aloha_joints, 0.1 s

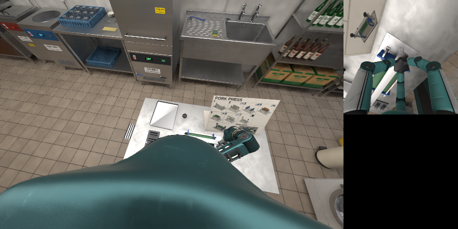R joints 55 11 106 33 -91 131, 349 -285 148, 0 0 -100, -100 -3 0, 31, tips 0 -23 152, 22 13 152, -20 11 152. Torso joints 838. Base. Camera 94 11 865, 47 8 -88, 17 -99 0
[0.968, 0.187, 1.844, 0.570, -1.595, 2.290, 0.21, 0.000, -0.023, 0.152, 0.022, 0.013, 0.152, -0.020, 0.011, 0.152, 0.838, 0.000, 0.000, 0.000]

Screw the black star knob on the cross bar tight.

[0.949, 0.164, 1.875, 0.494, -1.526, 2.423, 0.11, 0.000, -0.015, 0.149, 0.011, 0.006, 0.148, -0.010, 0.006, 0.148, 0.838, 0.000, 0.000, 0.000]
